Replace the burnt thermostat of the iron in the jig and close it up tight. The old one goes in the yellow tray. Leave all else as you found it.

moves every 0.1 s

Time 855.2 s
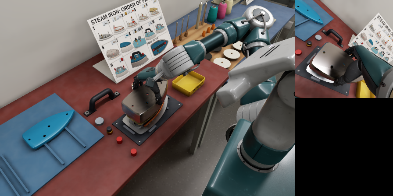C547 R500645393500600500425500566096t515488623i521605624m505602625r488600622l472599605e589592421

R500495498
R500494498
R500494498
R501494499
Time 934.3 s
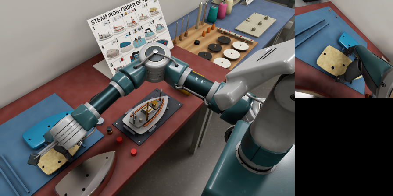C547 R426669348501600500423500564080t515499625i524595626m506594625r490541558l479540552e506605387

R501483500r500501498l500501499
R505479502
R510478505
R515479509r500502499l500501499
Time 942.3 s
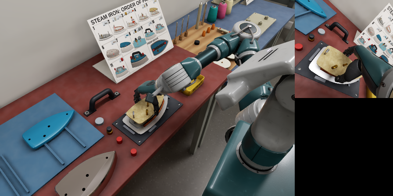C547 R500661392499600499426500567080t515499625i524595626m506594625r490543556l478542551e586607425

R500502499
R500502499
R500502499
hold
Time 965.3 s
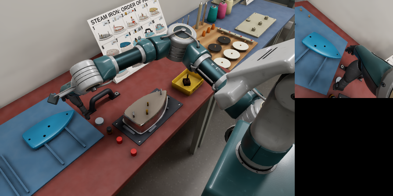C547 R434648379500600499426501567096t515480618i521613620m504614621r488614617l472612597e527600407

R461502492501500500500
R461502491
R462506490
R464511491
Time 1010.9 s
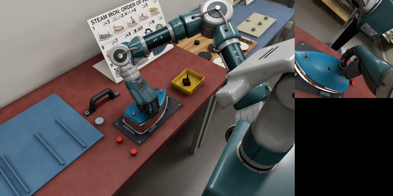C547 R500653381500600500574500433030t515524624i524569626m506569625r490540565l478539559e554583415

R500500498500480500500r500500502
R501500499500480500500
R501500499501481500500
R501500499501481500500
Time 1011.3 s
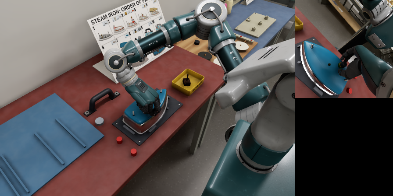C547 R500653382500600500591500458030t515524624i524569626m506569625r490540566l479539559e549583413

R500499498500481500500e490497495
R500499498500481500500
R500500498500481500500
R500500499500481500500
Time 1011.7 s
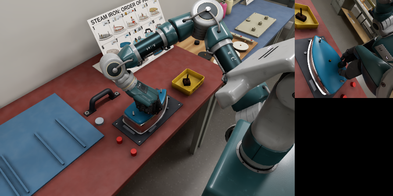C547 R500653381500600500599500486030t515524624i524569626m506569625r490540566l479539559e545582411

R500499500500481500500
R501499499501481500500
R501500499501481500500
R501500499500481500500e497497496
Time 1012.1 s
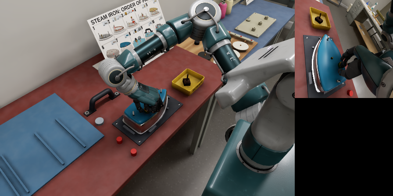C547 R500653382500600500599500514030t515524624i524569626m506569625r490540566l479539559e543582410

R500500499500481500500
R500499499501481500500e498487491
R500499499500481500500
R500499498500481500500e500492496
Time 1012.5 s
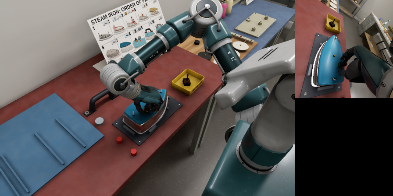C547 R500653382500600500591500542030t515524624i524569626m506569625r490540566l479539559e542578407

R500500499500481500500
R500499499501481500500
R501499499500481500500e503495499
R501499499500481501500e505487494
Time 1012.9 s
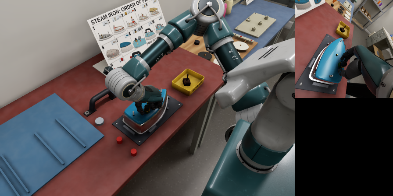C547 R500653382500600500575500566030t515524624i524569626m506569625r490540566l479539559e543576407

R501500499500481501500
R500500498501481500500
R500500499500481500500e506497500
R500499499500481500500
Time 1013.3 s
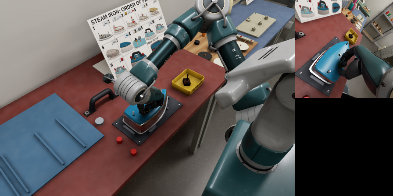C547 R500653382500600500552500585030t515524624i524569626m506569625r490540566l479539559e545573406

R500499499500481500500
R500499498500481500500
R500499499500481500500
R500499499501481500500
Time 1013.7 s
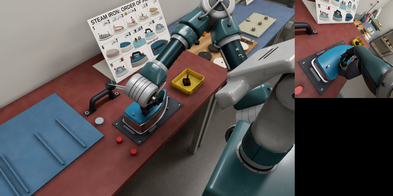C547 R500653382500600500526500597030t515524624i524569626m506569625r490540566l479539559e549573407

R500500498501481501500
R500500498500481501500
R500500499500481500500
R500499499500481500500e516501506
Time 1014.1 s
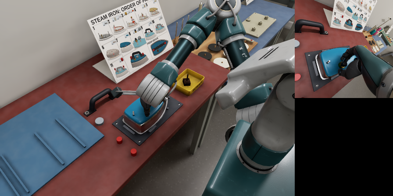C547 R500653382500600500497500600030t515524624i524569626m506569625r490540566l479539559e554574410

R501499498500481500500
R501500498500486500500e513510510
hold
R500500499500499500500
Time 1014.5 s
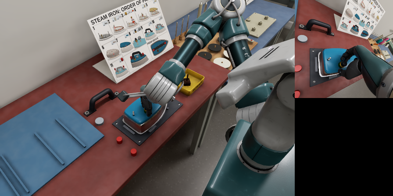C547 R500653382500600500481500598030t515524624i524569626m506569625r490540566l479539559e559576413

hold
Ri500498500m500499500
Rt500505500i500493500m500495500
hold
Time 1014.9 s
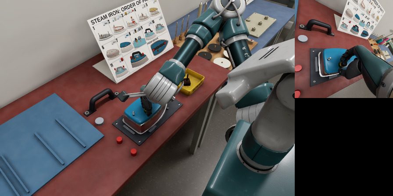C547 R500653382500600500481500598024t515527624i524565626m506566625r490540566l479539559e559576413

Ri500493499m500495500
Rt500504500i500498499m500495500
Rt500504500m500495500
Rt500499500m500495500
Rt500502499i499497499m500499499
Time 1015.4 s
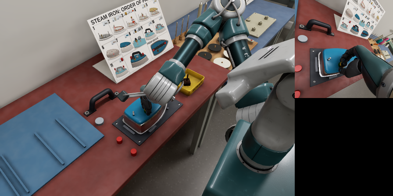C547 R500653382500600500481500598018t515529625i524563625m506561626r490540566l479539559e559576413

Rt501507498i499495499m500497498r500500498l500500499
Rt501509498i499495499r500500497l501500497
Rr500500497
R500499499500505500500m500496498r500500497l501501497
R500499499500513500500r500500497
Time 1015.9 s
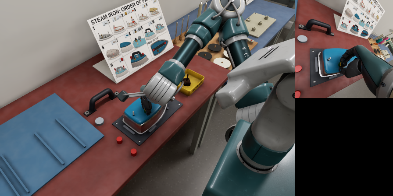C547 R500653382500600500483500599016t515531624i524562625m506561625r490540562l479539556e558576412

R501500499500518500500r500500497l500500498
R501499498501519500500i499495499r500500497l500500498
R501499498501519500500t501508498l500500498
R501499498500519500500r500501497l500501498
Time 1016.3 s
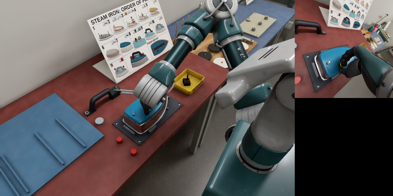C547 R500653382499600500511500599016t515531624i524562626m506561625r490540559l479540553e552575410

R501499499500519500500l500501498
R500500499500519500500t500509498i499494498e490498494
R500500498500519499500r500501499l500501499
R501499498500519500500
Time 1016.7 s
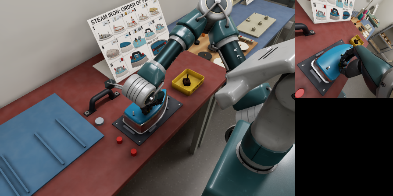C547 R500653382500600500539500592016t514531624i524562626m506561625r490541557l478541551e547575407

R501499498500519500500t501509497m500495498r499501499
R501499499500520500500r499501499
R501499498500519500500t502510497
R501499498500519500500i499494498r500501500
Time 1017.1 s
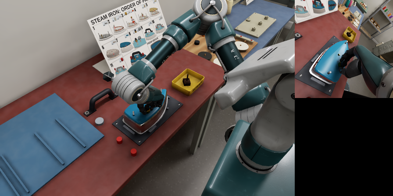C547 R500653382499600500564500577016t514531624i524562625m506561625r490542556l478542551e544575407

R501499498500519500500
R501499499500519500500e496500498
R501499499500519500500
R500498498500519500500
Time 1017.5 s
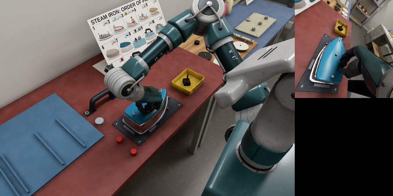C547 R500653382499600501583500555016t515530624i524562625m506560625r490543556l478542551e542576406

R500499499500519500500t501509498i499495499m500497499
R500499499500519500500t501508498i499496499m500498499
R501499499500519500500t501507498
R501499498500519500500
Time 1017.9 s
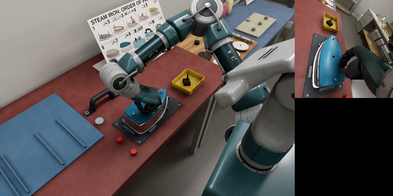C547 R500653382500600501596500529016t514530624i524561625m506561625r490543556l478542551e542577407

R501499498500519500500e502501501
R500499499500519500500
R500499499500519500500t502509498
R501499498500520500500t502510498
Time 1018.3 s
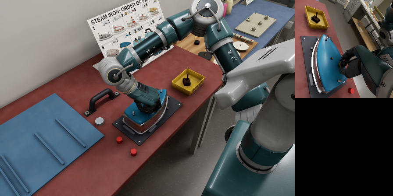C547 R500653382500600501600500501016t514530624i524561625m506561625r490543556l478542551e543577407

R501499498500519500500
R501499498500519500500t502509498m500498500
R501499498500519500500t502510497e506500503
R501499498500519500500t502511497i499495498m500497499
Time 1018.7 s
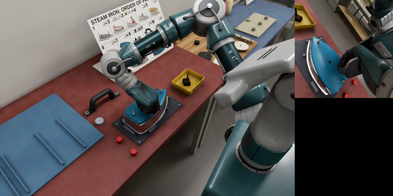C547 R500653382500600501596500472016t514530624i524561625m506560625r490543556l478542551e546578409

R500500498500519500500t502512497
R500500498500519500500
R501499498500519500500
R501499497500519501500e512508510
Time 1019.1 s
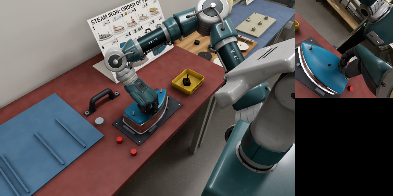C547 R500653382501600501584500445015t514530624i524561625m506560625r490543556l478542551e549579411

R501499497500519501500
R501499498500519500500e514511510
R501499497500514500500
hold
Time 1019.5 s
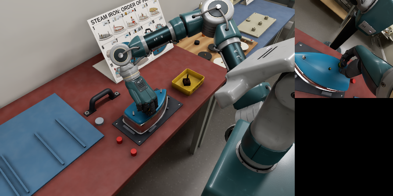C547 R500653382501600501567500426015t514530624i524561625m506559625r490543556l478542551e555582415

R501499497500501500500
hold
R500499498500500500500
hold
